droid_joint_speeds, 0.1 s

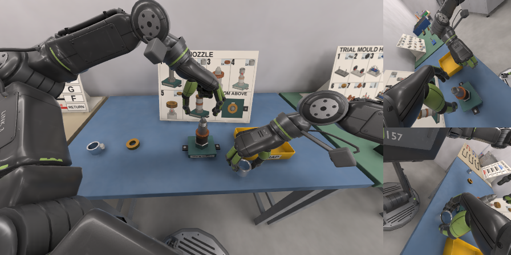R joints 105 39 -95 113 128 -62 -45, 340 -37 912, -1 0 -100, -38 93 0, 33, tips 15 20 124, 23 69 125, 6 69 125, -10 42 57, -22 42 51. L joints 120 53 -88 111 119 -69 -4, 392 117 1037, 0 0 -100, -40 92 0, 63, tips 15 -8 124, 24 -86 125, 7 -86 125, -10 -40 66, -21 -39 59. Torso joints 280. Base. Head 22 43. Camera 99 30 1254, 68 27 -68, 37 -93 0

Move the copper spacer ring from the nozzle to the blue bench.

[-0.11, 0.01, -0.09, 0.07, -0.13, 0.13, -0.01, 0.81, 0.000, 0.000, 0.000, 0.000, 0.000, 0.000, 0.000, 0.000, 0.000, 0.000, 0.000, 0.000, 0.000, 0.000, 0.000, -0.28, 0.10, -0.12, 0.30, -0.32, 0.31, 0.07, 0.34, 0.000, 0.000, 0.000, 0.000, 0.000, 0.000, 0.000, 0.000, 0.000, 0.000, 0.000, 0.000, 0.000, 0.000, 0.000, 0.001, 0.000, 0.000, 0.00, 0.00, 0.00]
